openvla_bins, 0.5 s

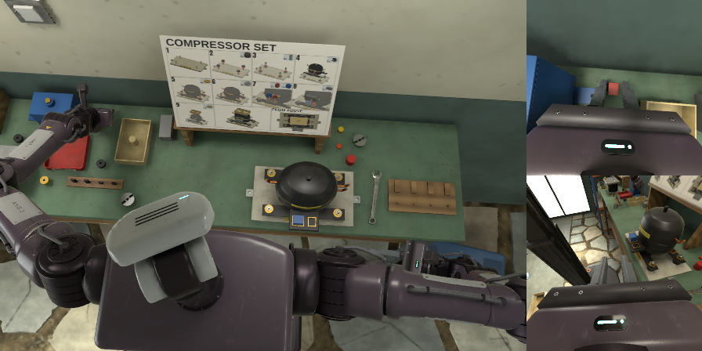R 273 206 1143, -89 -9 46, 26 -92 31, 24. L -495 -199 1449, 4 -28 96, 100 7 -2, 28. Base. Camera 1339, 0 -32 -95

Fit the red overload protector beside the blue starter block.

128 128 128 128 128 128 56 128 129 129 128 128 128 64 128 128 128
